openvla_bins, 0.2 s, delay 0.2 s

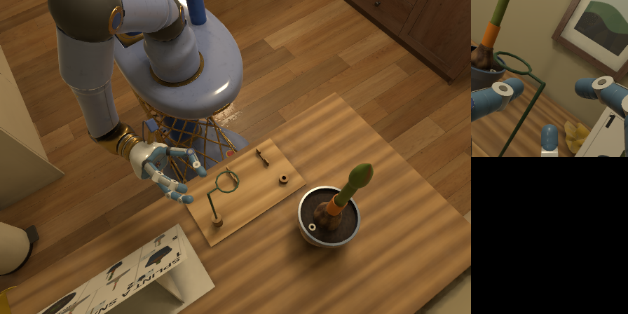R -95 60 644, 82 49 -29, -57 75 -33, 56, tips 0 -36 147, 31 18 146, -31 18 147. Base. Camera 843, -5 -44 -90

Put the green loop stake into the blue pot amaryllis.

129 132 138 128 128 128 101 128 128 128 128 128 128 128 128 128 128 128 128
